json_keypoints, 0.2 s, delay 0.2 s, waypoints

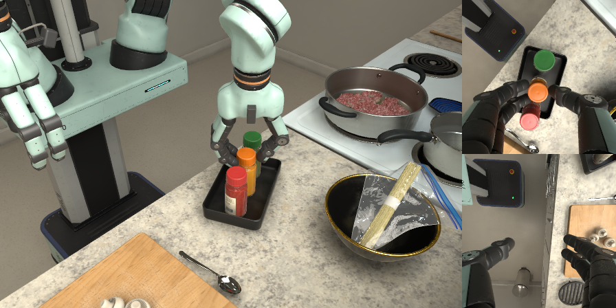R 491 -328 219, 0 0 -100, 100 -2 0, 91, tips 0 -58 176, 15 56 178, -15 56 178. L 674 -14 107, -10 10 -99, 72 70 0, 33, tips 0 29 176, 15 -27 178, -15 -27 178. Camera 1070 -474 597, -54 56 -63, 72 69 1
{"right": {"points": [490.5, -327.8, 339.2, 435.1, -327.0, 219.1, 546.4, -329.2, 219.3], "thumb": [0.0, -57.9, 176.2], "index": [15.2, 56.0, 178.0], "middle": [-15.2, 56.0, 178.2]}, "left": {"points": [685.8, -26.3, 226.1, 692.7, 4.5, 107.3, 654.5, -32.7, 107.5], "thumb": [0.0, 28.7, 176.1], "index": [15.2, -27.4, 178.1], "middle": [-15.2, -26.7, 177.9]}}

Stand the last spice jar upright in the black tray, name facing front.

{"right": {"points": [490.3, -328.4, 340.1, 434.7, -327.6, 220.0, 546.5, -329.8, 220.3], "thumb": [0.0, -58.2, 176.2], "index": [15.2, 56.3, 178.0], "middle": [-15.2, 56.3, 178.2]}, "left": {"points": [685.9, -26.4, 286.1, 703.1, 14.5, 167.3, 644.0, -43.0, 167.5], "thumb": [0.0, 44.7, 176.3], "index": [15.2, -43.4, 178.2], "middle": [-15.2, -43.2, 178.0]}}
